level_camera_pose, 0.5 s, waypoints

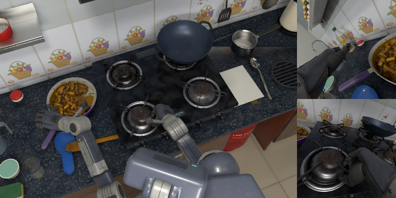R -3 1224 662, -38 92 13, 7 -11 99, 34, tips 17 18 125, 21 61 123, 4 73 125, -12 74 121, -28 76 109. L -466 1223 644, -39 91 16, 84 42 -35, 0, tips 65 -96 80, 23 -81 105, 4 -84 111, -14 -78 106, -32 -69 91. Base. Camera 1351, -2 85 53, 100 2 0
R499806415462592513507489599034t500500500i500500500m500500500r500500500l500500500 L384806411461591516584542465000t500500500i500500500m500500500r500500500l500500500 B500500500

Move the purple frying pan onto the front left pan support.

R500805416462592513507489599047t497498500i500517502m500505500r500504500l500504500 Lt500499500l501500501
